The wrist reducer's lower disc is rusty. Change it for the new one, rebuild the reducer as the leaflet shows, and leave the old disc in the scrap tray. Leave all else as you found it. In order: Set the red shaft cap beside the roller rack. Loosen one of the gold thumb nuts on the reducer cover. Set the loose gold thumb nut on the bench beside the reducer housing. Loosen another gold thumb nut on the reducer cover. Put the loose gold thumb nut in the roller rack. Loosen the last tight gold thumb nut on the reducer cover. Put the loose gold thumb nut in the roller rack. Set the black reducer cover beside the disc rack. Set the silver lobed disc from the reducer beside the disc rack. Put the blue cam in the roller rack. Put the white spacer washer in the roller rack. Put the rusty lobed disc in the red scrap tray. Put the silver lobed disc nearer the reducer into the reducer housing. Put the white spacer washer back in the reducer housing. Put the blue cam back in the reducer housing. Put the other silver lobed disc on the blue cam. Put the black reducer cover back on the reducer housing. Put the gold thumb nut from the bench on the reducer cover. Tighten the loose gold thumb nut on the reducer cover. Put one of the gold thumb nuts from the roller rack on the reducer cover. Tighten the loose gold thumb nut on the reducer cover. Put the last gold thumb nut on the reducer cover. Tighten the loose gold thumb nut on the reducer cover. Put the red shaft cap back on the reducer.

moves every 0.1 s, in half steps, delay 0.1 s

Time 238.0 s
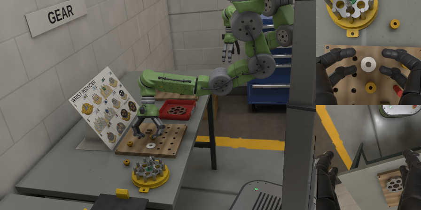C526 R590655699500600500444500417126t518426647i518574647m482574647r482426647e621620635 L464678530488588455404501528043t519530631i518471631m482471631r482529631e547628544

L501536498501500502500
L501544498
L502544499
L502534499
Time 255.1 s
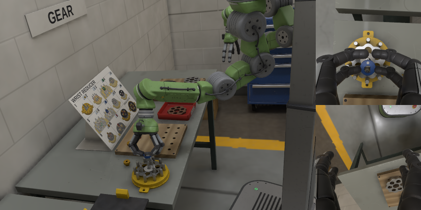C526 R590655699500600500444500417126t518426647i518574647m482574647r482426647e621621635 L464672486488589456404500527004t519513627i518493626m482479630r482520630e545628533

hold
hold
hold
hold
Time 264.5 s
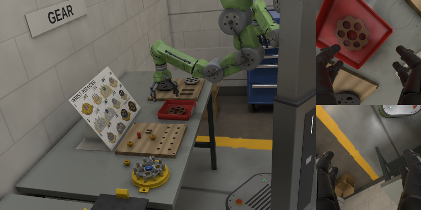C526 R634655717500600500422500437126t518426647i518574647m482574647r482426647e644621646 L486671621499600499405499468106t519561647i518439647m482439646r482561647e549630582

L548500592502468500500
L550500592502468500500e501498534
L550500594502466500500e500494538
L550500594502466500500
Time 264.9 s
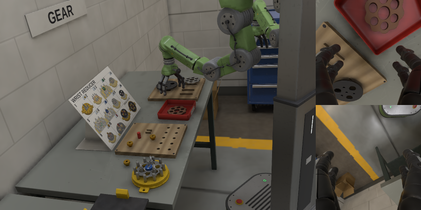C526 R634655717500600500422500437126t518426647i518574647m482574647r482426647e644620646 L498671645499600499418499442106t519561647i518439647m482439646r482561647e549630591

L550500592502468500500
L548498592504468500500
L548500592504468498500
L548500592502468498500
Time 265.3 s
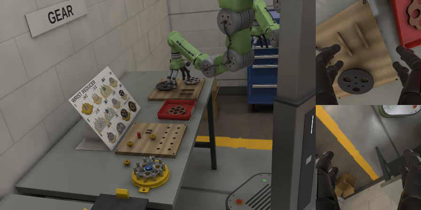C526 R634655717500600500422500437126t518426647i518574647m482574647r482426647e644621646 L509671665500600499435499424106t519561647i518439647m482439646r482561647e548631603

L548498594502466500500
L548498594502466500500
L548500592504468500500
L546502588504470500500
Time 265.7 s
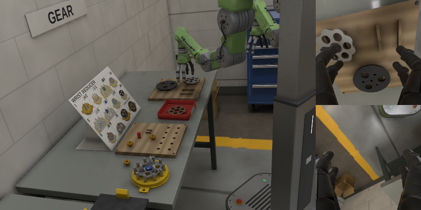C526 R634655717500600500422500437126t518426647i518574647m482574647r482426647e644621645 L519672684500600499454499411106t519561647i518439647m482439646r482561647e548629615

L541510576502472500500
L533516561504478500500
L517512533504488500500
hold
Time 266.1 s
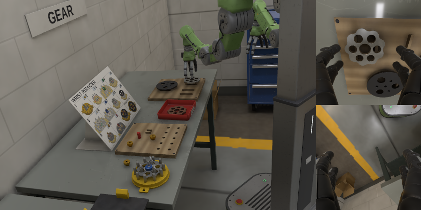C526 R634655717500600500422500437126t518426647i518574647m482574647r482426647e644621645 L527675700500600499473499404106t519561647i518439647m482439646r482561647e550625628

hold
hold
hold
hold
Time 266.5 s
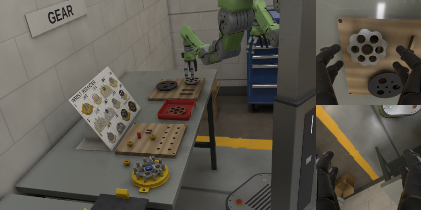C526 R634655717500600500422500437126t518426647i518574647m482574647r482426647e644621645 L527675700500600500473500404106t519561647i518439647m482439646r482561647e550625628

L498500498
L496500496
hold
hold
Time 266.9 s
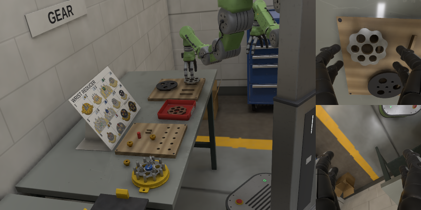C526 R634655717500600500422500437126t518426647i518574647m482574647r482426647e644621645 L527675700500600500472500404106t519561647i518439647m482439646r482561647e550625627

hold
L500514498
L502532500
L502538498
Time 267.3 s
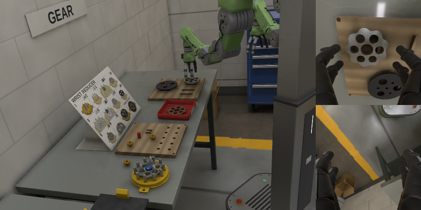C526 R634655717500600500422500437126t518426647i518574647m482574647r482426647e644621645 L527679700500600500472500404106t519561647i518439647m482439646r482561647e550626627

L500536496
L500528496
L500516498
L500508498
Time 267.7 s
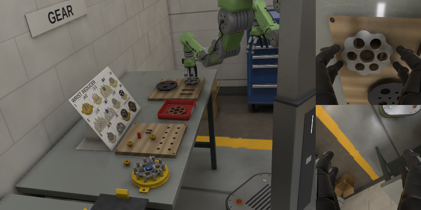C526 R634655717500600500422500437126t518426647i518574647m482574647r482426647e644621645 L527685700500600500473500404106t519561647i518439647m482439646r482561647e551628627

hold
hold
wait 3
L502496496
hold
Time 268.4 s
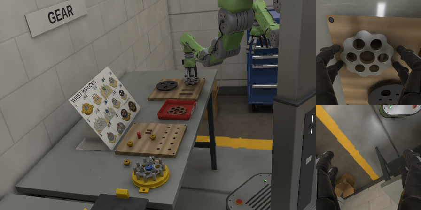C526 R634655717500600500422500437126t518426647i518574647m482574647r482426647e644621645 L527685700500600500472500404106t519561647i518439647m482439646r482561647e550628627

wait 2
Lt500495499i500505500m500506500r500495500
Lt500489499i500511500m500512500r500490500
Lt500489500i500512500m500513500r500489500
Lt500492500i500512500m500513499r500489500
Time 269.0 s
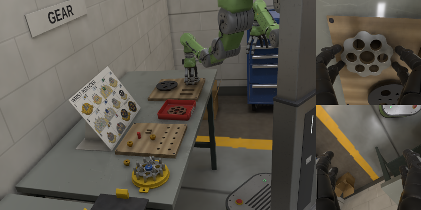C526 R634655717500600500422500437126t518426647i518574647m482574647r482426647e644621645 L527685700500600500472500404096t519556647i518443647m482444646r482557647e551628627

Lt500503500i500502500m500504500r500498500
Lt500497501i500510501m500512501r500490501
Lt500491501i500518500m500520500r500481500
Lt500487501i500521500m500522500r500477500
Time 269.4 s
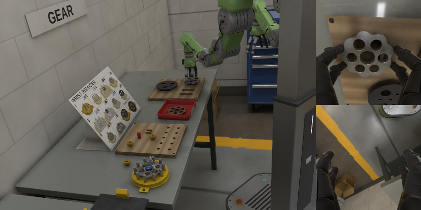C526 R634655717500600500422500437126t518426647i518574647m482574647r482426647e644621645 L527685700500600500472500404089t519554647i518449647m482449646r482553647e551628627

hold
Lm500521499
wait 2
L500490496
L500476496
L500452498502500502500
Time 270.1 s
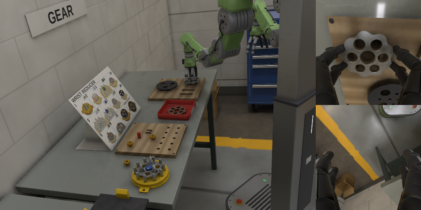C526 R634655717500600500422500437126t518426647i518574647m482574647r482426647e644621645 L527683700500600500472500404087t519553647i518450647m482450647r482553647e551628627

L500436498
L500432498
L500440498
L502464498
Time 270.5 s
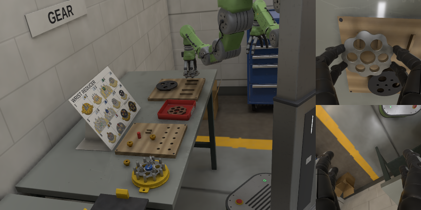C526 R634655717500600500422500437126t518426647i518574647m482574647r482426647e644620645 L527672700499600501472501404087t519553647i518450647m482450647r482553647e551626627

hold
hold
hold
B499501504
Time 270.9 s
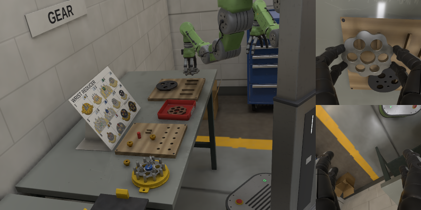C526 R634655717500600500422500437126t518426647i518574647m482574647r482426647e644621645 L527669700500600500472500404087t519553647i518450647m482450647r482553647e550624628

B497505517
B494510534
B492515549
B490517559
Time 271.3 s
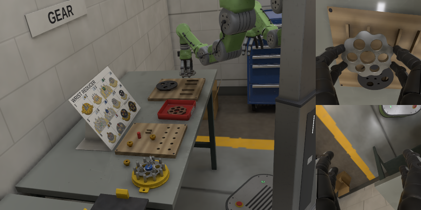C526 R620656714500600499428499430126t518426647i518574647m482574647r482426647e637620643 L515670687499600500482500402087t519553647i518450647m482450647r482553647e545624617

B489518562
B489518559
B491515551
B493510537
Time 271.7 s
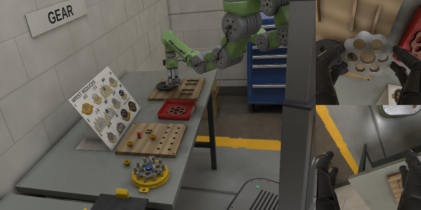C526 R594655702500600500442500419126t518426647i518574647m482574647r482426647e624620637 L495669657500600501499501400087t519553647i518450647m482450647r482553647e538624595

B496505520
hold
hold
hold
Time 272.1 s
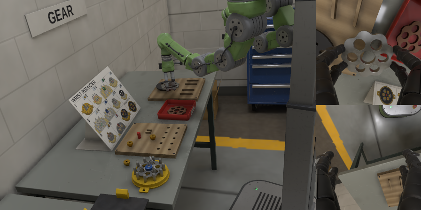C526 R590655700500600500445500417126t518426647i518574647m482574647r482426647e621621635 L493669652500600500503500400087t519553647i518450647m482450647r482553647e537624590

hold
hold
L499494487
L496496462500502500500
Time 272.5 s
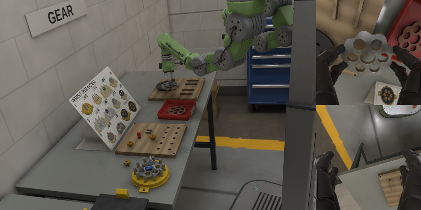C526 R590655700500600500445500417126t518426647i518574647m482574647r482426647e621621635 L493669652499600500503500400087t519553647i518450647m482450647r482553647e537624590

L492496431501504498500
L485496409501504498500
L483498396500506500500
L482498390498506499500
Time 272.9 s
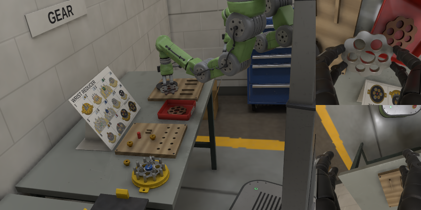C526 R590655700500600500445500417126t518426647i518574647m482574647r482426647e621620635 L490669634500600501499501400087t519553647i518450647m482450647r482553647e539630578

L482496390498504499500
L482496391498504499500
L484498392498506499500
L484500392498506499500
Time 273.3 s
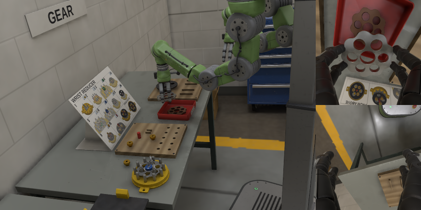C526 R590655700500600500445500417126t518426647i518574647m482574647r482426647e621620635 L486669610500600501495501400087t519553647i518450647m482450647r482553647e543633564

L482498391498506499500
L482498391498506499500
L484498392498506499500
L484498392498506499500
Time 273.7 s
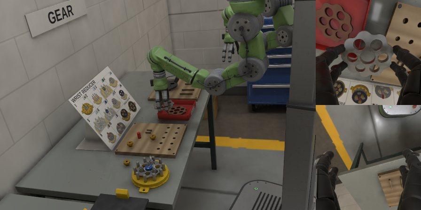C526 R590655700500600500445500417126t518426647i518574647m482574647r482426647e621621635 L482669587500600501490501400087t519553647i518450647m482450647r482553647e547633553

L484498392498504499500
L484498392498504499500
L484498392498506499500
L482496391498506501500
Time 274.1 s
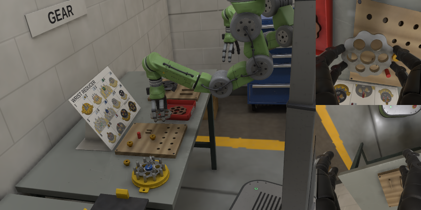C526 R590655700500600500445500417126t518426647i518574647m482574647r482426647e621621635 L478669563500600501486501401087t519553647i518450647m482450647r482553647e549632546

L484496392498506501500
L483498394498506499500
L484498392498504499500
L484496392498504501500
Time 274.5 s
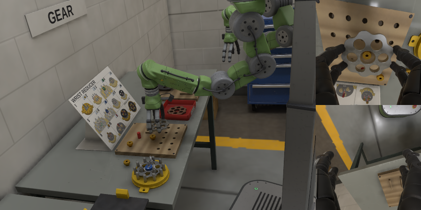C526 R590655700500600500445500417126t518426647i518574647m482574647r482426647e621621636 L474670543500600501483501402087t519553647i518450647m482450647r482553647e548631541

L483496394498506501500
L483496394498506499500
L485496394498506499500
L486496393499506502500
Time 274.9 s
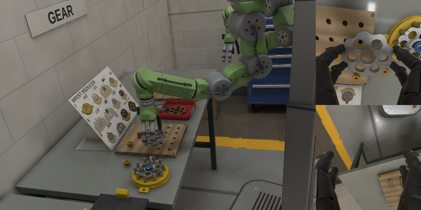C526 R590655700500600500445500417126t518426647i518574647m482574647r482426647e621621636 L469670516501600501478501403087t519553647i518450647m482450647r482553647e541628533

L484496392499504502500
L483498394498504501500
L485502401498506501500i501519499m501521499r501476499
L491510427
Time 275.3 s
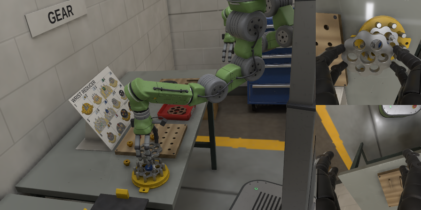C526 R590655700500600500445500417126t518426647i518574647m482574647r482426647e621621636 L465671493501600501474501404087t519553647i518450647m482450647r482553647e534625523

L496516455
L499510481
hold
hold
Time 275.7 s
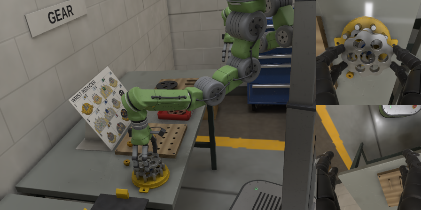C526 R590655700500600500445500417126t518426647i518574647m482574647r482426647e621621636 L464674487500600501473501404087t519553647i518450647m482450647r482553647e532626520

hold
hold
hold
hold
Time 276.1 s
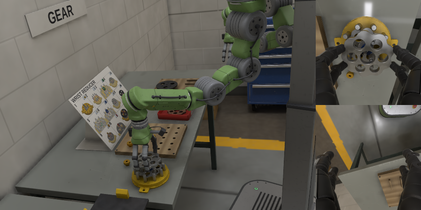C526 R590655700500600500445500417126t518426647i518574647m482574647r482426647e621621636 L464674487500600500473501404087t519553647i518450647m482450647r482553647e532626520

L503494503
L505494503
hold
hold
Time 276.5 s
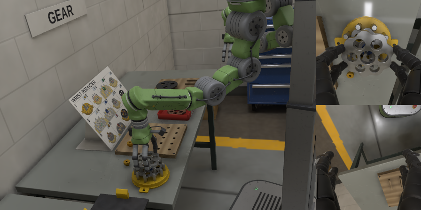C526 R590655700500600500445500417126t518426647i518574647m482574647r482426647e621621636 L465673488500600500473500404087t519553647i518450647m482450647r482553647e533626521

hold
L502510501
L501522502
L503520505
L503514503
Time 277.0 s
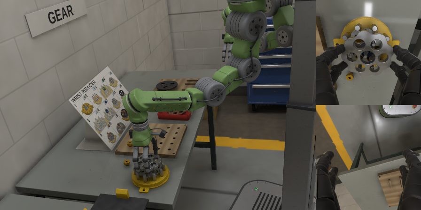C526 R590655700500600500445500417126t518426647i518574647m482574647r482426647e621621636 L464677488500600501473501404087t519553647i518450647m482450647r482553647e533628521

hold
L502498501
hold
hold
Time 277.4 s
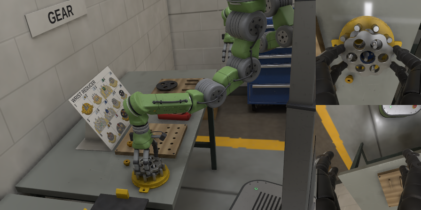C526 R590655700500600500444500417126t518426647i518574647m482574647r482426647e621621636 L464679488500600500473500404087t519553647i518450647m482450647r482553647e533628521

hold
L504500501
L504504501499502502500
L504506501
L504506501
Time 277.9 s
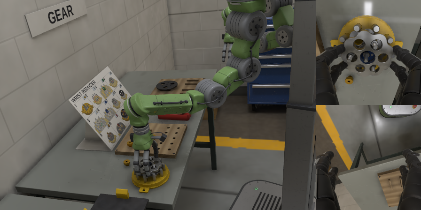C526 R590655700500600500445500417126t518426647i518574647m482574647r482426647e621621636 L464680488500600500473500404087t519553647i518450647m482450647r482553647e533629521

L504506501
L502506501
L502506501
L502506501
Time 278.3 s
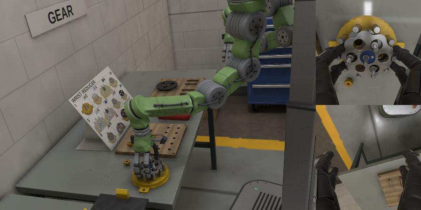C526 R590655700500600500445500417126t518426647i518574647m482574647r482426647e621621636 L464683488500600500473500404087t519553647i518450647m482450647r482553647e534630521

hold
L502496501
L502496501
hold
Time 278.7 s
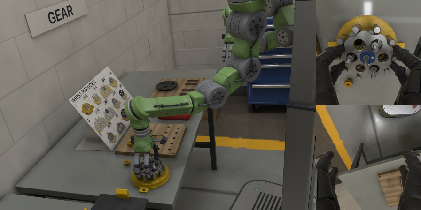C526 R590655700500600500445500417126t518426647i518574647m482574647r482426647e621621636 L464683488500600500473500404087t519553647i518450647m482450647r482553647e533630521

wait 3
L504498501t499491500i501515500m501517500r501481500
Lt500497500i500506500m500506500r500493500
Lt500501500i500499500m500499500r500501500
Li500499500m500499500r500501500
Lt500502500i500498500m500498500r500501500
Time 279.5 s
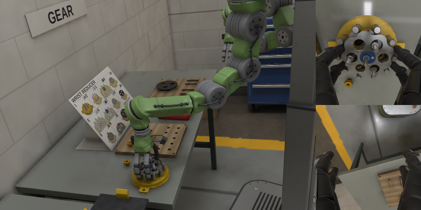C526 R590655700500600500444500417126t518426647i518574647m482574647r482426647e621621636 L465683488500600500473500404092t519556647i518448647m482448647r482555647e534630521

Lt500502500i500498500m500498500r500502500
Lt500505500i500494500m500494500r500505500
Lt500505500i500493500m500493500r500507500
Lm500494500r500505500
Lt500501500r500501500
hold
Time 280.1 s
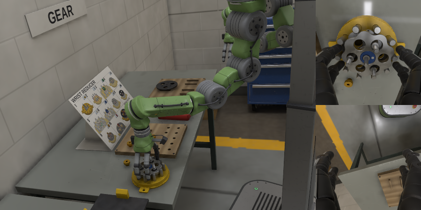C526 R590655700500600500445500417126t518426647i518574647m482574647r482426647e621621636 L465683488500600500473500404104t519560647i518441647m482441647r482561647e534630521

hold
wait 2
L502482501
L502466501
L502460501
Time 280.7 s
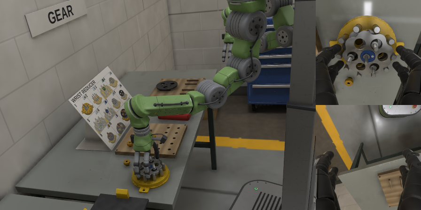C526 R590655700500600500445500417126t518426647i518574647m482574647r482426647e621621636 L464679488499600500473500404104t519560647i518441647m482440647r482561647e533629521

L504462501
L505466505
L505470514500502500500
L506474524500506500500
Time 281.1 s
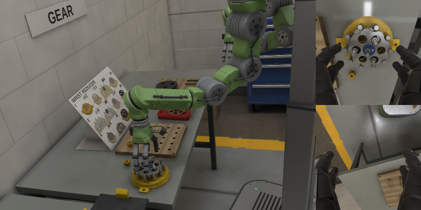C526 R590655700500600500445500417126t518426647i518574647m482574647r482426647e621621636 L465673489499600500472500404104t519560647i518441647m482440647r482561647e533627521

L509480536501508498500
L511488542501508498500
L513494545500508500500
L509496529500506500500
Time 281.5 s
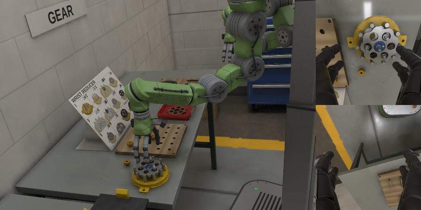C526 R590655700500600500445500417126t518426647i518574647m482574647r482426647e621621636 L467669498499600500466500406104t519560647i518441647m482440647r482561647e537626526

L504498509
hold
hold
hold
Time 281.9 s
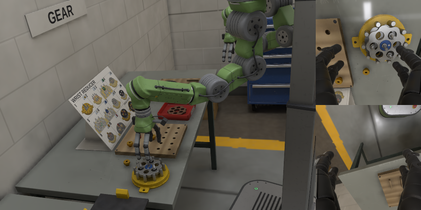C526 R590655700500600500445500417126t518426647i518574647m482574647r482426647e621621636 L467669500500600500465500406104t519560647i518441647m482440647r482561647e537626526

hold
B501498496
B504494484
B507487468
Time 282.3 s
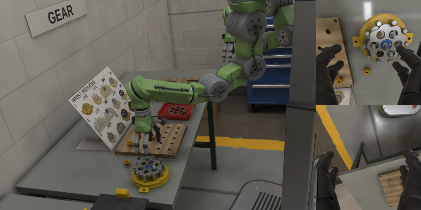C526 R592655701500600500443500418126t518426647i518574647m482574647r482426647e623621637 L466670503500600500463500407104t519560647i518441647m482440647r482561647e536626529

B510481453
B513476443
B515474436
B515473434
